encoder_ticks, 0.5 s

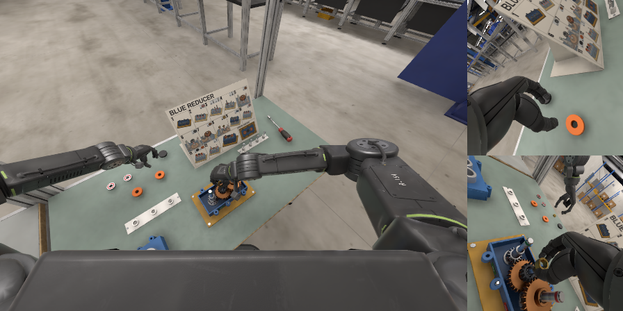R joints 65 28 -100 116 39 -49 35, 370 51 988, 0 0 -100, 41 91 0, 18, tips 12 24 104, 20 54 105, 5 55 105, -9 36 47, -18 35 42. L joints 72 74 -107 102 47 -26 45, 486 359 968, -1 -1 -100, -98 20 1, 36, tips 12 -15 105, 20 -64 105, 6 -64 105, -8 -33 56, -18 -33 50. Torso joints 891. Base. Head 0 56. Camera 125 2 1549, 56 0 -83, 0 -100 0
2787,2367,909,3365,2497,1492,2449,18,12,24,104,20,54,105,5,55,105,-9,36,47,-18,35,42,2871,2890,825,3208,2583,1754,2556,36,12,-15,105,20,-64,105,6,-64,105,-8,-33,56,-18,-33,50,891,0,0,2048,2048,2684

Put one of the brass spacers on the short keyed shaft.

2787,2368,909,3367,2497,1491,2450,3,13,34,101,19,50,104,5,49,103,-9,36,47,-18,35,42,2825,2764,840,2804,3280,1853,1849,36,12,-15,105,20,-64,105,6,-63,105,-8,-33,56,-17,-33,49,890,0,0,2048,2047,2684
